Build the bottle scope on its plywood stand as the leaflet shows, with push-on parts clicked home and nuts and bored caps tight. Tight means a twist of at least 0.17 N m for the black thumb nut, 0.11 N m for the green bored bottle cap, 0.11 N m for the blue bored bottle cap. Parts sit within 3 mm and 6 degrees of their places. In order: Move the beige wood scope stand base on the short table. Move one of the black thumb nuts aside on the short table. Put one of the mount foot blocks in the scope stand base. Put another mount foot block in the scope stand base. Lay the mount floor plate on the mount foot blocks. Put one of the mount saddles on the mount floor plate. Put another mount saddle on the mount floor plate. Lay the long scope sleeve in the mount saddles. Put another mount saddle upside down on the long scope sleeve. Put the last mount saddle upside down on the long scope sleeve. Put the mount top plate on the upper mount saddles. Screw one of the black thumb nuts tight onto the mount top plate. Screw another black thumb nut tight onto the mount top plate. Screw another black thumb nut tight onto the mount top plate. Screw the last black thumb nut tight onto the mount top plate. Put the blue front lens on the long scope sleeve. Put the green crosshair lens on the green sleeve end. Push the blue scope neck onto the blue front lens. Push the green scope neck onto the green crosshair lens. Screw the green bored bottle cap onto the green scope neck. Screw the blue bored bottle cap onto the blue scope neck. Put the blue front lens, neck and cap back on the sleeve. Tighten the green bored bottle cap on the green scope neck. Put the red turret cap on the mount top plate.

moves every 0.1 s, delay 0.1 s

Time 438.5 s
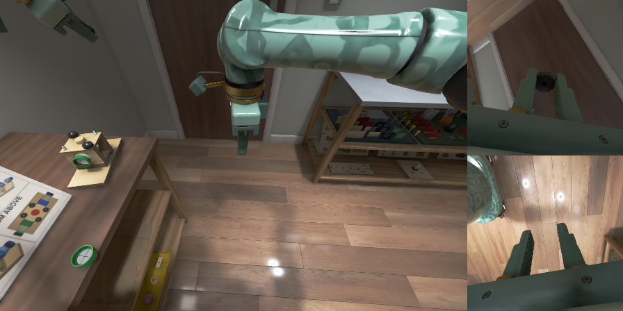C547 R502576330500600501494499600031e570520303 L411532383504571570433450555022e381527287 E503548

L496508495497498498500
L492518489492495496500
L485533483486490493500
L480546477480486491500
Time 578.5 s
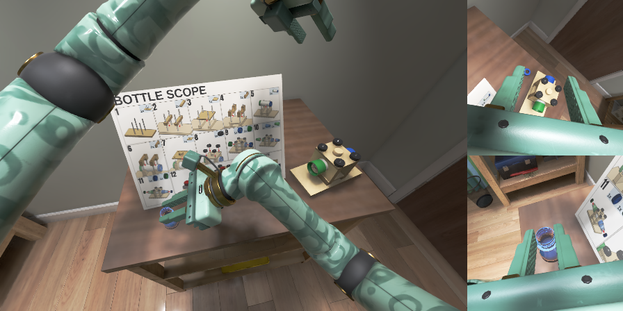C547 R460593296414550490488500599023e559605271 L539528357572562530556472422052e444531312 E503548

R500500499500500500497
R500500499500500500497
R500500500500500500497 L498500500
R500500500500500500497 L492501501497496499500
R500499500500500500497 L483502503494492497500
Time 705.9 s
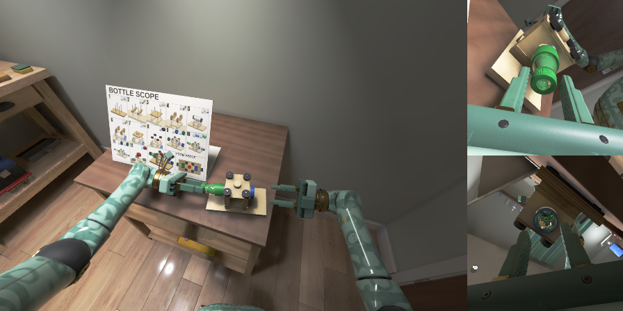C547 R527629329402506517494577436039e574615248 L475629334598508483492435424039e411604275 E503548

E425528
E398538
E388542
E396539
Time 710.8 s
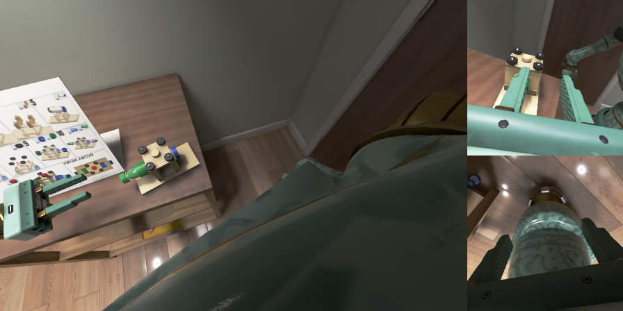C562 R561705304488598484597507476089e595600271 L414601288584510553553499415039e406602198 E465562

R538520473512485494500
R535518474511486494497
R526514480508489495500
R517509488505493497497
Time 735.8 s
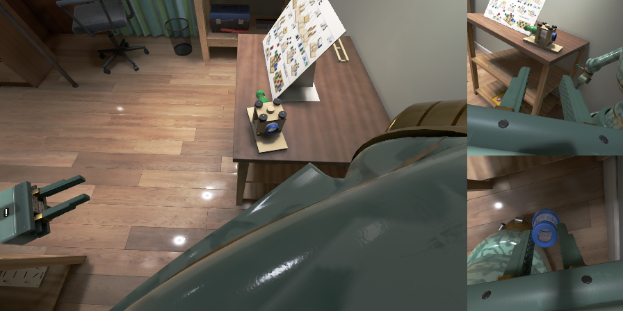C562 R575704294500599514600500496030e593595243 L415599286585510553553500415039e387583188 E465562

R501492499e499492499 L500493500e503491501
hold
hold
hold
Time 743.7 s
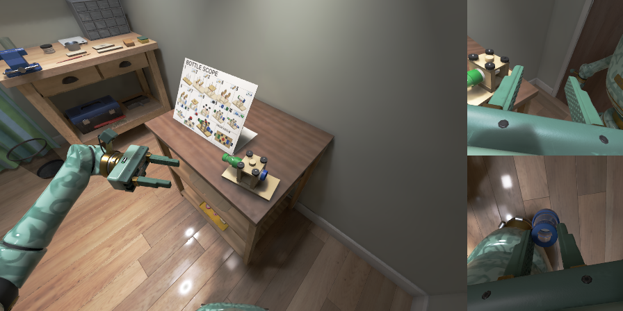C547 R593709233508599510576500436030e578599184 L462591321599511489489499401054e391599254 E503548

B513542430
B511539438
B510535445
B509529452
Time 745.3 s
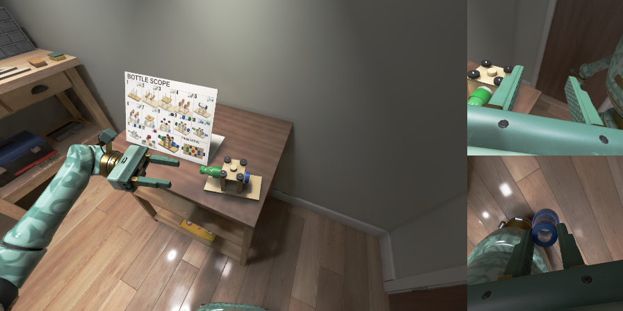C547 R593709233508599510576500436030e575599182 L462591321599511489489499401054e390599258 E503548

B502503497
B503504496
B504504496
B505505495
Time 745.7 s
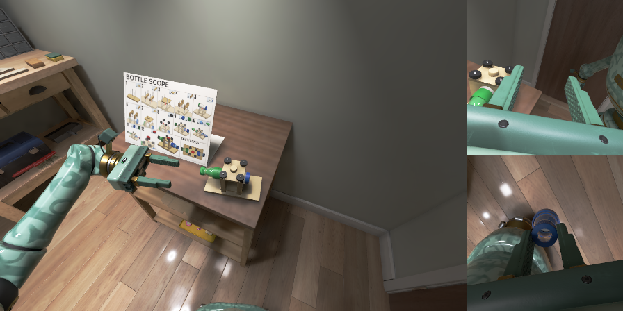C547 R593709233508599510576500436030e575599182 L462591321599511489489499401054e390599258 E503548

B506506494
B506507493
B507507493
B507507493
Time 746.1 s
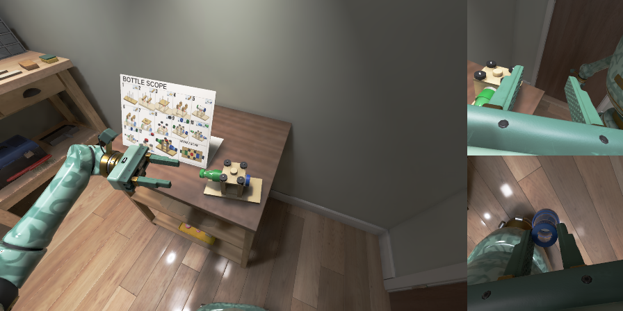C547 R593709233508599510576500436030e575599182 L462591321599511489489499401054e390599257 E503548

B507508493
B507508492
B506507493
B506506494
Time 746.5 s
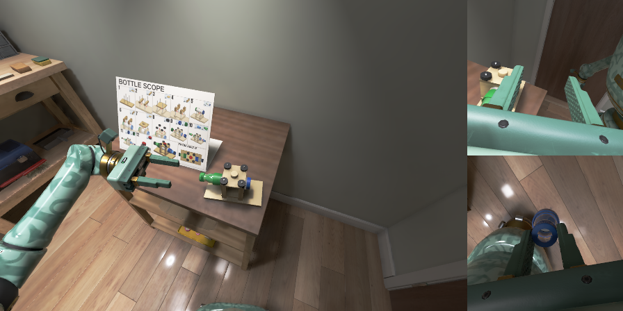C547 R593709232508599510576500436030e575599182 L462591321599510489489499401054e390599258 E503548

B506506494
B505506494
B504504496
B503503497
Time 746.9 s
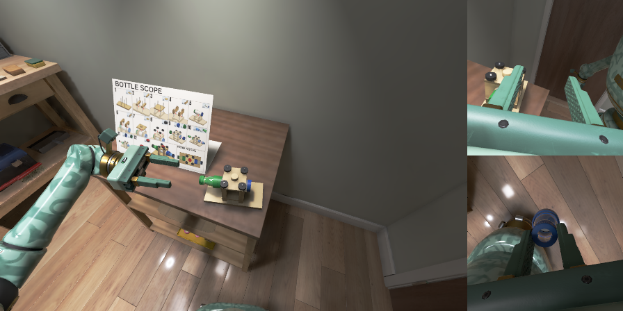C547 R593708232508599510576500436030e575599182 L462591321599510489489499401054e390599258 E503548

hold
B501501499
B501501499
B502502498
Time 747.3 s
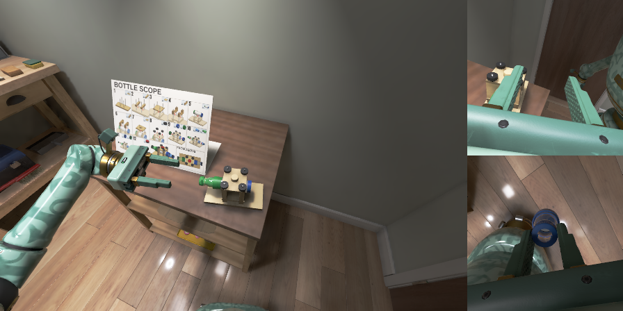C547 R593709233508599510576500436030e575599182 L462591321599511489489499401054e390599258 E503548

B503504496
B505506495
B506506494
B506506493
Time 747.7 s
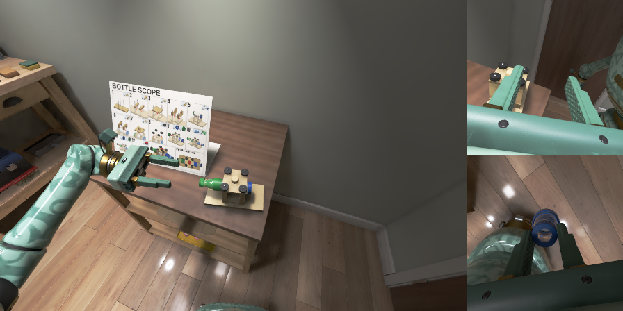C547 R593709233508599510576500436030e575599182 L462591321599510489489499401054e390599258 E503548

B506507493
B505506494
B504505495
B504504497
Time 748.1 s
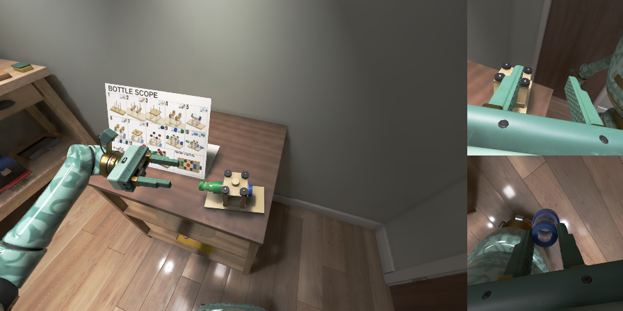C547 R593708232508599510576500436030e575599182 L462591321599510489489499401054e390599258 E503548

hold
hold
hold
hold
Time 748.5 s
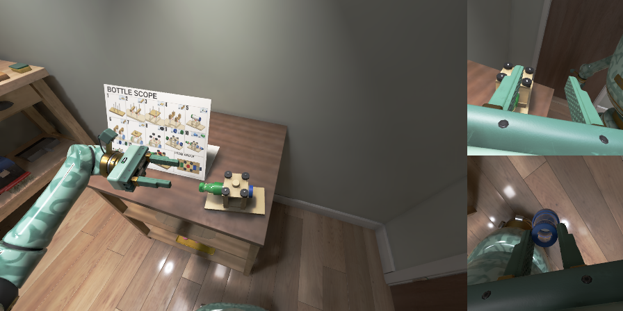C547 R593709233508599510576500436030e575599182 L462591321599511489489499401054e390599258 E503548

hold
R500493506500500501500 L507501504503497502500
R501485513501499502500 L516503508507493504500
R502475523502499503500 L529507514512488507500
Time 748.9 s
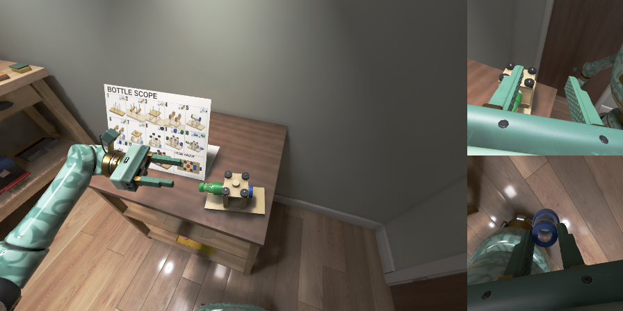C547 R593706234507599511577501436030e575599182 L464592322599513493492502400054e391599258 E503548

R502467532503499504500 L539510520517483510500e532522495
R502462537503499505500 L541510523520480513500e538525494
R501460538503499505500 L539509523521479515500e540522493
R502458539503498505500 L537509523522479517500e545520494
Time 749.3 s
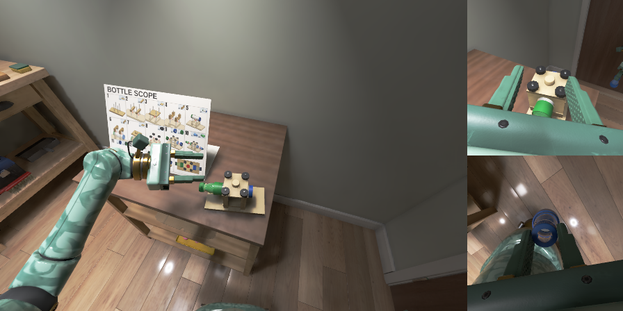C547 R594692248501599515577508437030e580596182 L480596331594527522514528405054e402607257 E503548

R502459539503498506500 L536508522521480519500e552518496
R502459540503499506500 L538508522518481520500
R502459540504499505500 L538508522516483520500
R502458540504498505500 L529505516512487515500
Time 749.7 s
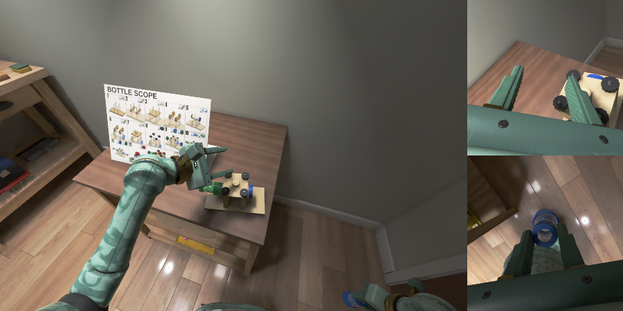C547 R595671268493598520578518440030e592596188 L499601342570540558525563426054e430616256 E503548

R502458539503498506500 L518502509507492509500
R501458539503498506500 L508501504503496505500
R500459539503499505500
R496459539503499505500
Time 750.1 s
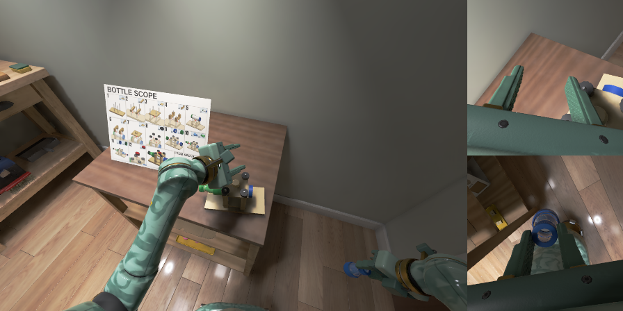C547 R595655283485596524577526442030e602595196 L504601344562542566524570432054e438616255 E503548

R491460538504498506500e521497532
R486462537505498507500e517498532
R482465534505498507500e514498530
R478467533505497508500e510499530
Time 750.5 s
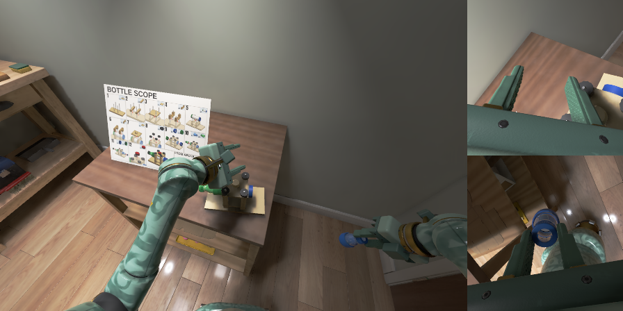C547 R591638299476593529576536446030e612593210 L504601344562542566524569432054e439616255 E503548

R475468532505497508500e506501530
R473469531506498509500
R471470531506498509500
R470470531505498508500
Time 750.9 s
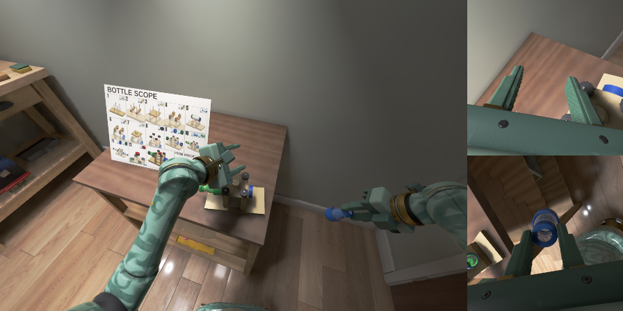C547 R580625313464587535573549452030e615593224 L504602344562542566525569432054e439616255 E503548

R471470531505498508500
R471470530506498508500e492506534
R470470530506498509500e488508535
R469471531506498509500e486506535
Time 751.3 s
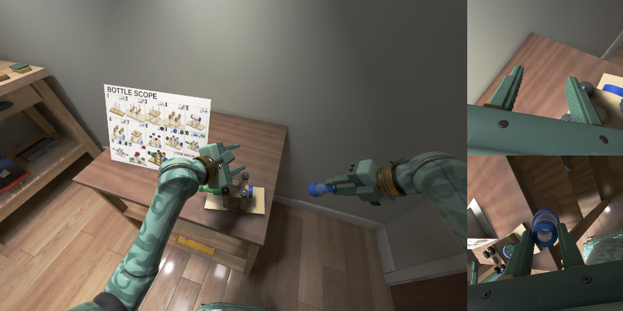C547 R567612327454579539568560458030e615594239 L504602344562542566524569432054e439616255 E503548

R469472530506497508500e484505534
R467477526505498508500e481506531
R465483523505498507500e478508527
R466490519504499506500e477510521
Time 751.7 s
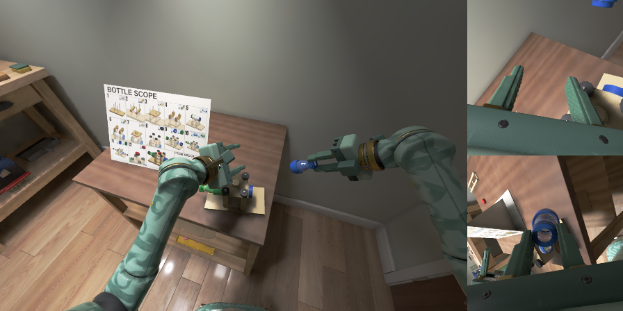C547 R553601339443570543562571465030e608596254 L504602344562542566524569432054e439616255 E503548

R468495514503499505500e477510516
R468500511503499504500e476511512
R467503509503499503500e476511510
R467504508502499503500e476511508
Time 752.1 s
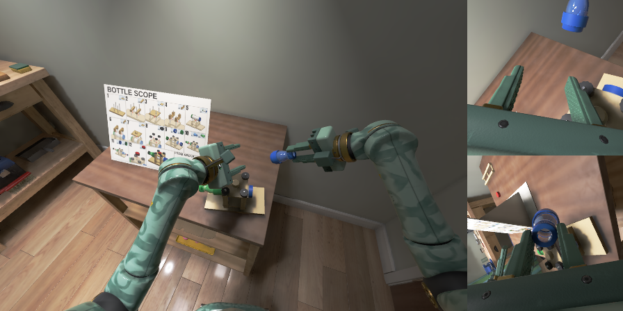C547 R537600346438564545557576470030e596601264 L504602344562542566524569432054e439616255 E503548

R467504508502500503500
R467504507502500503500
R469505507503499503500
R474504506502499503500
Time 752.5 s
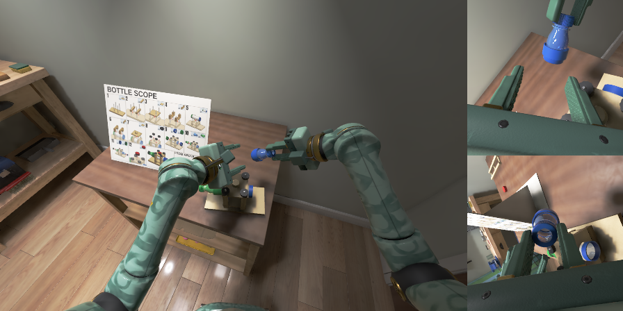C547 R524602349435561546554579473030e588604266 L504602344562542566524569432054e439616255 E503548

R480503504501500502500
R489501502501500501500
hold
R500499499
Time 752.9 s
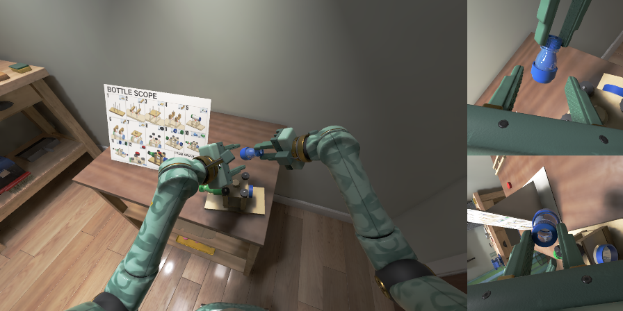C547 R517603350433558546553581474030e581606268 L504602344562542566524569432054e439616255 E503548

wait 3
L500500500
hold
hold
L504502504
L510504508
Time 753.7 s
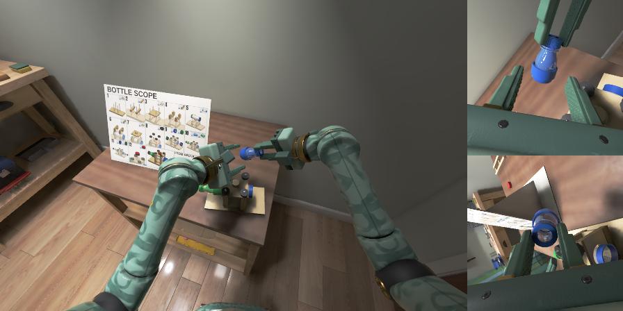C547 R517603350433558546553581474030e581606268 L504602345562542566524569432054e439616255 E503548

R500500500 L514506510
L515507511501500499500
L513506510
L511505509500500500497
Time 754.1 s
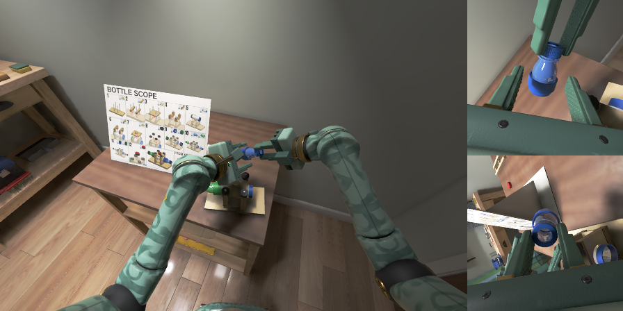C547 R517603350433558546553581474030e581605268 L510605349563542566525569433054e442616258 E503548

L509505509500500500496
L508505508
L507505507
L506503506
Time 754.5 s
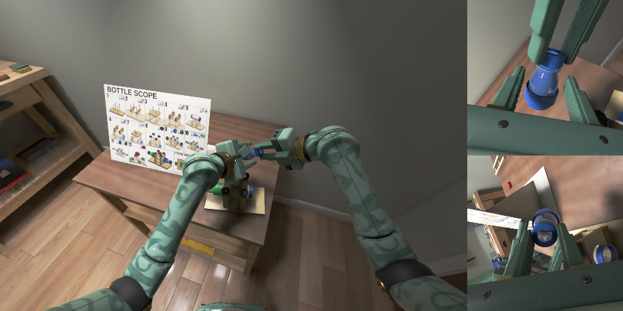C547 R517603350433558546553581474030e581606268 L514607353563542566525569433050e445615260 E503548

L504502503
hold
hold
hold
L500499500500500500494
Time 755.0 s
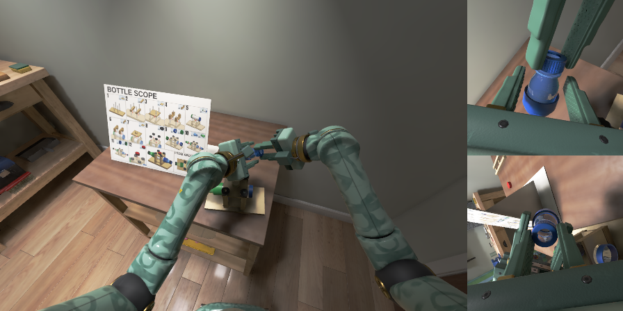C547 R517603350433558546553581474030e581606268 L515608355563541566525570433050e447614262 E503548

hold
L500499500500500500494
hold
L500500499500500500494
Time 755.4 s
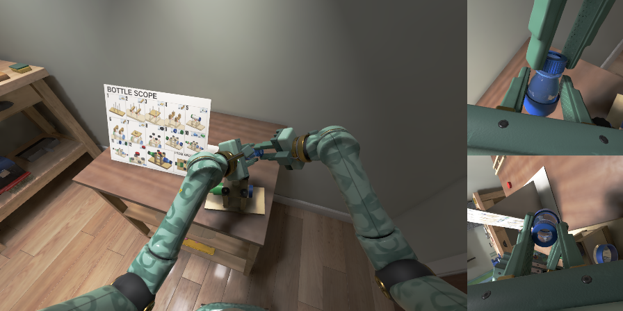C547 R517603350433558546553581474030e581606268 L515608355563542566525570433038e447614262 E503548

hold
L500500499500500500494
hold
L500499500500501500494
hold
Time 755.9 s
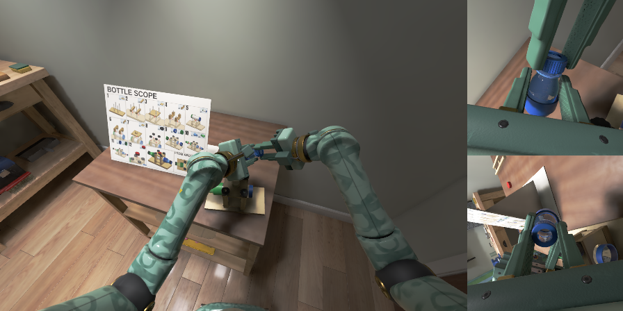C547 R517603350433558546553581474030e581606268 L515608355563541566525569433035e447614262 E503548

hold
hold
R500499500493505504500e495501501
R500499500486511507500
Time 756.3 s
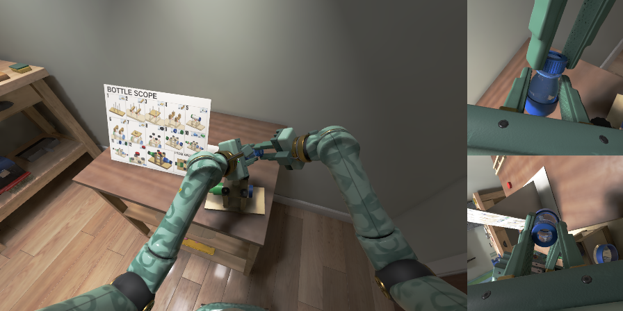C547 R517603350433558546552581473030e581606268 L515608355563542566525569432034e446614262 E503548

R500499500484513508500 L499500499
R500499500483514508500
R500499500483514508500
R499499500485512507500
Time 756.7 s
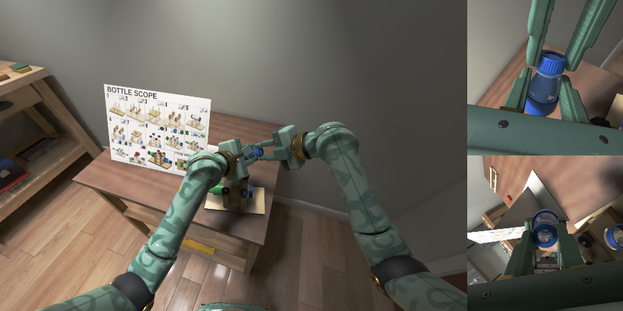C547 R517603351435562544534575444030e579605269 L515608355563541565525569432034e446614262 E503548

R499499500491508504500
R500499500497503502500
hold
hold
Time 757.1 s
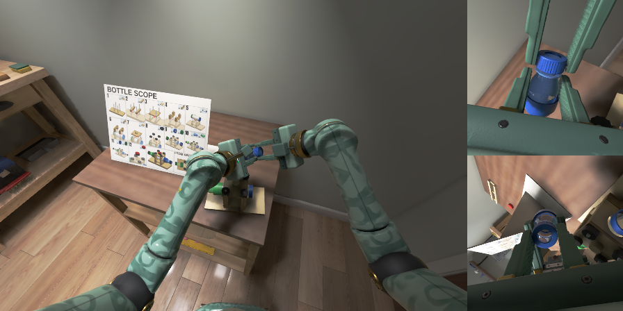C547 R517603351436564543525570433030e579605271 L515608355563542565524569432034e446614262 E503548

R500499500499501501500
R500499500494505503500
R500499500490509505500
R500499500488510506500
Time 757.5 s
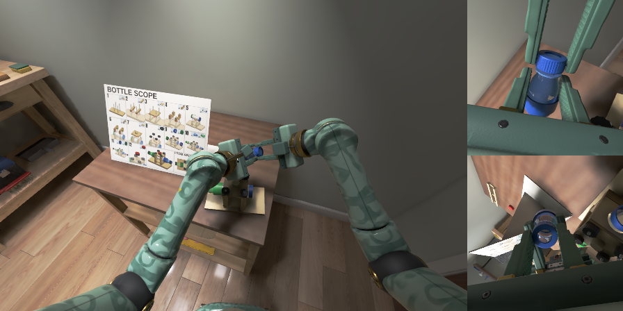C547 R517603351436565541517565426030e578604271 L515608355563542565524569432035e446614262 E503548

R500499500488510505500e495499503
R500499500493506503500
hold
R500499500500501501500
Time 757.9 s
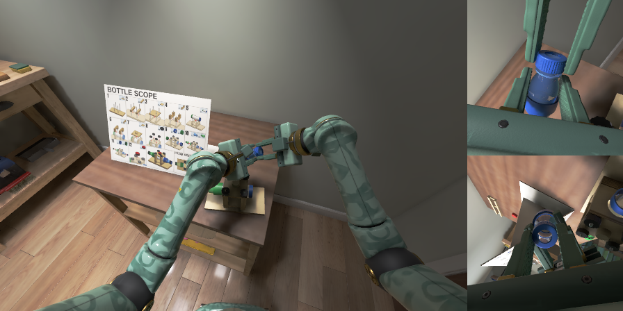C547 R517603351436566540508557418030e577604272 L515608355563542565524569432034e446614262 E503548

hold
L500499500501499500521
hold
hold
L500499499500500500500
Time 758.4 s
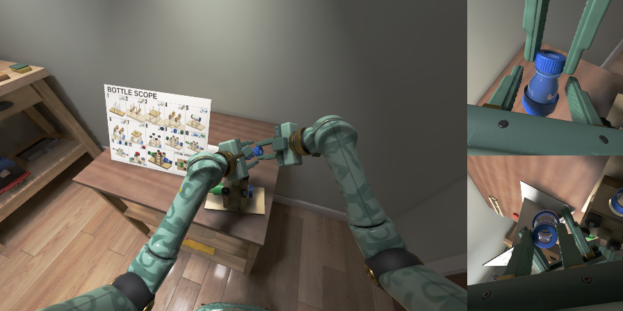C547 R517603351436566540507557418030e577604272 L515608355563541566525570433055e446614262 E503548

L499499498
L494496494
L489492488
L482489483
L477488482499501499500
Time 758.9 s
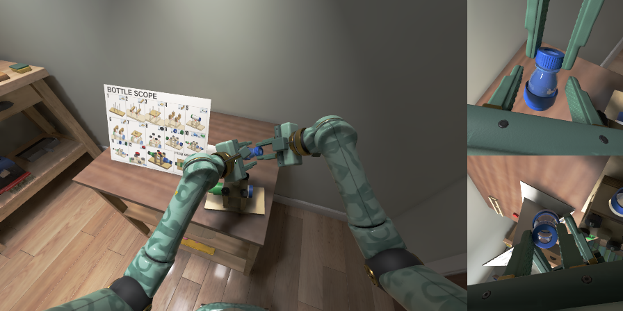C547 R517603351436566540507557418030e577604272 L513607352563542566525569432055e445615260 E503548

L471491484492504491500e470503495
R500500500500500499500 L466495487485507484495e458500501
R499502501501498496500 L462497489480509479500e451496504
R500505503502495492500 L460497489477510478494
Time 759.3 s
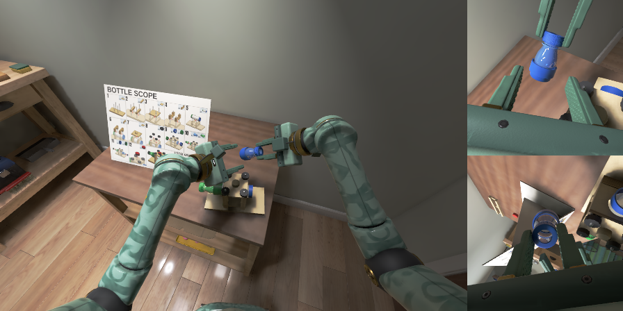C547 R517603351437567540508557418030e577604273 L499603344573540555530554421050e428615257 E503548

R501511505504490485500 L460496490475512478500
R501515507506485478500 L462497490474513480500
R502517508507482474500 L464504491472513482500e464484510
R503516508506480473500 L465514491471514484500e473485510
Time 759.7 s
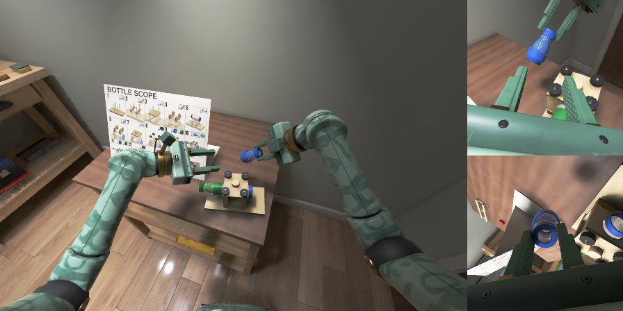C547 R517607353447577536532557425030e577600278 L484602340590531531527516405046e412611260 E503548

R503515507504478473500 L467531491471515486500e481486513
R503514507502477474500 L468545491471515489500e490487518
R503514507500476475500 L472548492474514491500e498489524
R503514507498476476500 L478542493478512492500e505490528
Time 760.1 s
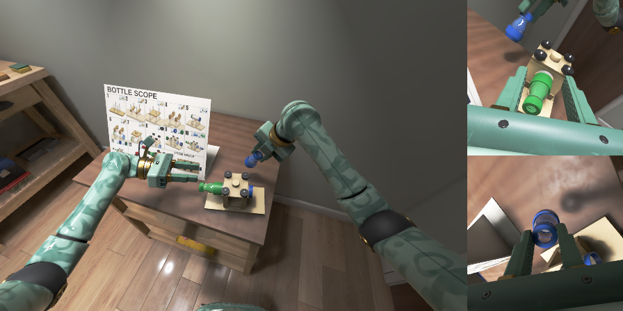C547 R518615356470591527574540446030e574592287 L469615336598518499505470405046e404605265 E503548

R503514507497477477500 L492528495486507496500
R502513507496478480500 L505514497494503499500
R502510505497484485500 L507506498
R502506503498490491500
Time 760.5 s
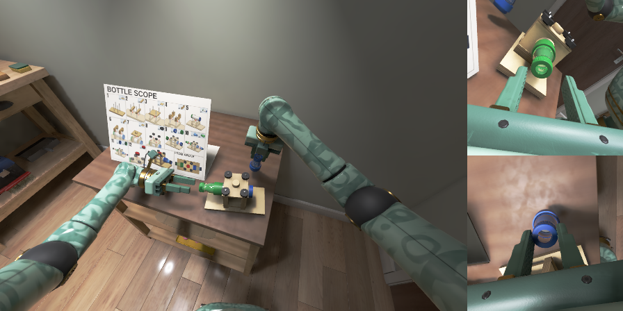C547 R519622360497599516598506480030e564583296 L465628334598508485491450414046e407603273 E503548

R501502501
R499499500500499499500
R500499500
hold
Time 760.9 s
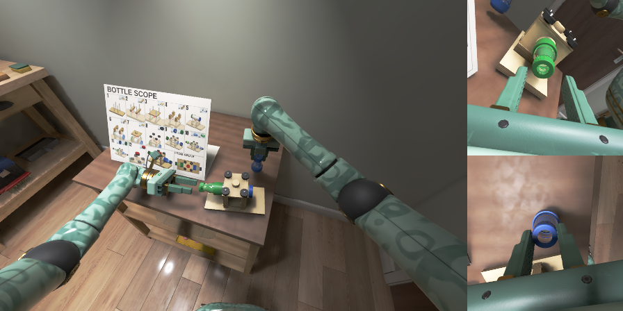C547 R520623361502599515599500486030e563582297 L466629334598509485491450414046e407603274 E503548

hold
hold
R500505499
R500510499501500501500
R500511499
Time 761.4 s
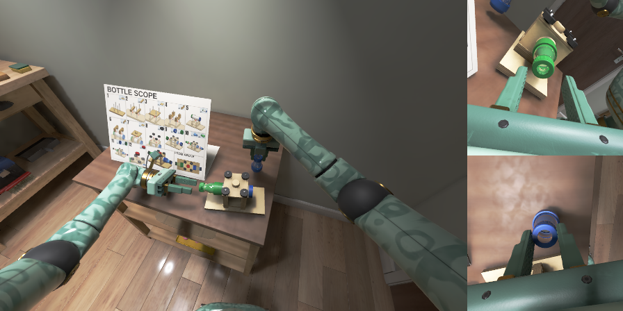C547 R520624361502599515599500486030e563582297 L466628334598509485491450414046e407603274 E503548

R500509500
R500507500
R500505499
hold
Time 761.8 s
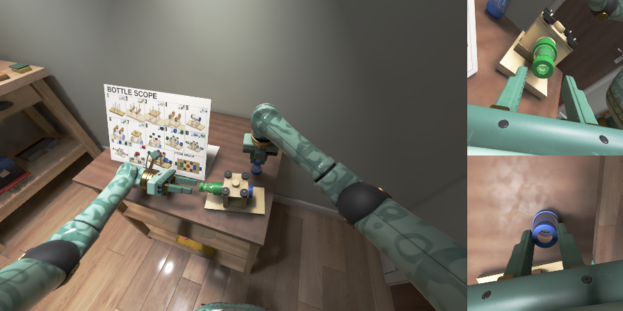C547 R520628361501599515599501486030e563584296 L466629334598509485491450414046e407603273 E503548

hold
hold
R500500500
R500501500
hold
